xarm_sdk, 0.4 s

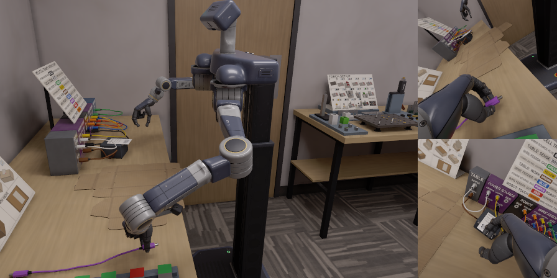R 381 -329 172, 2 21 -98, 100 -8 0, 29, tips 15 25 125, 24 69 125, 6 69 126, -10 40 66, -21 40 59. L 390 463 45, -7 -7 -100, -12 99 -6, 10, tips 16 -31 124, 24 -56 125, 6 -56 126, -10 -42 56, -22 -41 51. Base. Camera 381 1243 667, -21 -91 -35, -98 21 2
right.set_servo_cartesian([381.5, -328.5, 172.5, 180.0, -12.1, 85.4])
right.set_gripper_position(254)
right.move_thumb(14.9, 25.0, 124.5)
right.move_index(23.6, 68.7, 125.5)
right.move_middle(6.3, 68.8, 125.8)
right.move_ring(-10.2, 40.2, 65.8)
right.move_little(-21.3, 39.6, 59.2)
left.set_servo_cartesian([390.5, 462.8, 44.8, -176.3, -4.2, -173.2])
left.set_gripper_position(92)
left.move_thumb(15.5, -30.8, 124.5)
left.move_index(24.2, -56.0, 125.1)
left.move_middle(6.5, -56.2, 125.8)
left.move_ring(-9.7, -42.0, 56.3)
left.move_little(-21.7, -40.8, 51.5)
base.move(0.0, 0.0, 0.0)

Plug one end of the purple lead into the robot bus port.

right.set_servo_cartesian([381.1, -328.7, 172.5, 179.9, -12.2, 85.4])
right.set_gripper_position(256)
right.move_thumb(15.0, 24.8, 124.5)
right.move_index(23.6, 68.8, 125.4)
right.move_middle(6.3, 68.8, 125.7)
right.move_ring(-10.3, 40.2, 65.2)
right.move_little(-21.3, 39.6, 58.4)
left.set_servo_cartesian([378.2, 366.8, 93.7, -176.0, -5.9, -157.8])
left.set_gripper_position(0)
left.move_thumb(17.3, -52.9, 116.9)
left.move_index(21.5, -47.2, 122.4)
left.move_middle(5.6, -46.5, 121.3)
left.move_ring(-10.7, -42.9, 55.5)
left.move_little(-21.6, -41.7, 50.6)
base.move(0.0, -0.1, 0.0)
